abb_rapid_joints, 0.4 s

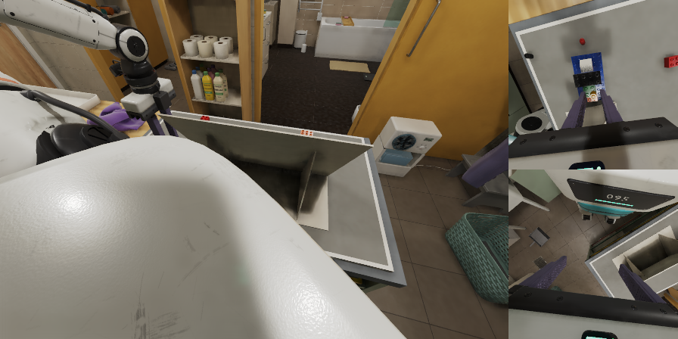R joints 121 14 -66 94 -55 115 -85, 304 -31 392, 0 0 -100, 1 100 0, 128. L joints 38 137 -69 117 117 -59 -75, 162 575 117, 0 0 -100, 81 59 0, 34. Torso joints 404. Base. Head 54 49. Camera 116 64 491, 38 54 -75, 81 -58 0
T_ROB_R: MoveAbsJ [120.7,14.1,-66.1,93.8,-54.5,115.1,-85.1], vmax, fine, tool0;
T_ROB_R: g_MoveTo 128.0;
T_ROB_L: MoveAbsJ [37.9,137.4,-69.4,117.0,117.1,-58.7,-75.1], vmax, fine, tool0;
T_ROB_L: g_MoveTo 34.4;
Set_torso [404.4];
Set_base [0.0,0.0,0.0];
Set_head [54.5,48.7];

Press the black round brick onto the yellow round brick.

T_ROB_R: MoveAbsJ [120.7,14.0,-66.1,93.7,-54.5,115.2,-85.2], vmax, fine, tool0;
T_ROB_L: MoveAbsJ [39.3,139.6,-65.8,116.1,119.6,-63.9,-76.2], vmax, fine, tool0;
Set_head [54.3,48.7];
